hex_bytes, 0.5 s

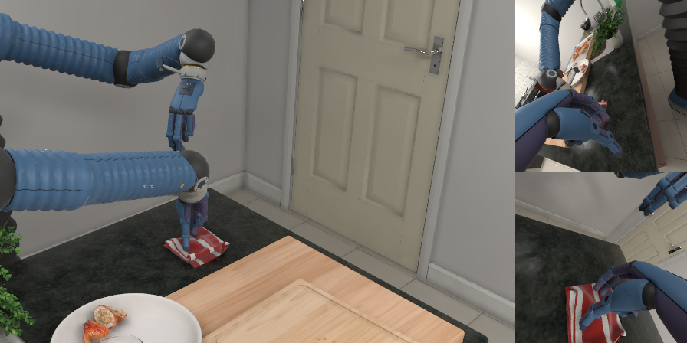R -130 839 1355, -1 100 -4, 7 4 100, 50, tips 15 10 144, 24 75 142, 6 75 142, -9 32 71. L -164 691 1566, 1 100 3, 19 -3 98, 42, tips 14 -13 144, 24 -70 143, 6 -70 142, -9 -32 71. Camera 1777, 1 44 90, 100 -3 0

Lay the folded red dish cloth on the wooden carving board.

80A80484A8008008008B07F57EF8088008008008008008008008008008058037FE800800800A2A800800800800800800800800800800800800
